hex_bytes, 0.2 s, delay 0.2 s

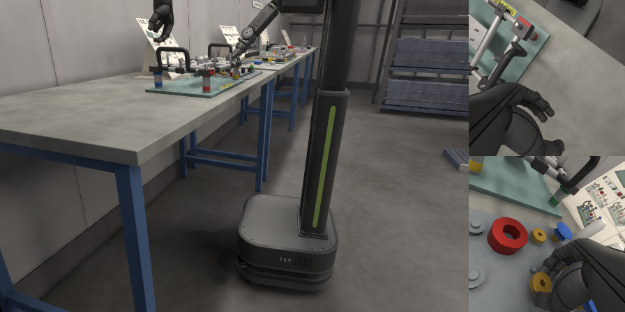R -4 198 1634, 0 100 0, -90 0 -45, 22, tips 12 22 104, 19 57 105, 5 56 105, -8 34 51, -18 33 46. L -228 11 918, -40 69 -60, -21 -71 -68, 32, tips 12 -17 104, 20 -61 106, 5 -62 105, -8 -34 55, -18 -33 50. Base. Camera 1071, 1 39 92, 100 -3 0

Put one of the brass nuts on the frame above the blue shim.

8008027A4800800800EAC8008008008008008008008008008008008008008008008008008008008008009AB800800800800800800800800800800800800800800800800800800
